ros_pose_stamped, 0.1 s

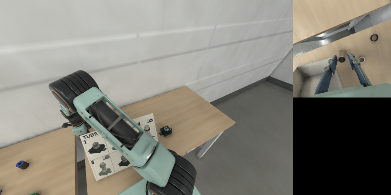R 517 282 79, 1 0 -100, 100 -10 1, 40. Base. Camera -5 97 790, 67 -34 -66, -45 -89 0
pose: {position: {x: 0.5167, y: 0.2822, z: 0.0789}, orientation: {x: 0.741, y: 0.671, z: 0.002, w: 0.002}}
gripper: {position: 0.0402}
base: {forward: 0.0000, left: 0.0000, turn_left: 0.000}

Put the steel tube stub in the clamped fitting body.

pose: {position: {x: 0.5167, y: 0.2825, z: 0.0770}, orientation: {x: 0.738, y: 0.674, z: 0.002, w: 0.002}}
gripper: {position: 0.0372}
base: {forward: -0.0001, left: 0.0002, turn_left: 0.000}
